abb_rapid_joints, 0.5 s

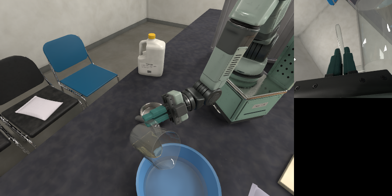R joints -35 41 -8 132 16 -72 -57, 522 181 287, 97 22 -15, -23 47 -85, 9. Camera 593 459 651, -17 -71 -69, -97 23 0
MoveAbsJ [-34.8,40.6,-7.9,131.6,16.0,-72.5,-56.7], vmax, fine, tool0;
g_MoveTo 9.5;

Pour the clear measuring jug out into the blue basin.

MoveAbsJ [-38.5,41.7,-8.8,131.4,19.9,-74.7,-62.6], vmax, fine, tool0;
g_MoveTo 0.0;
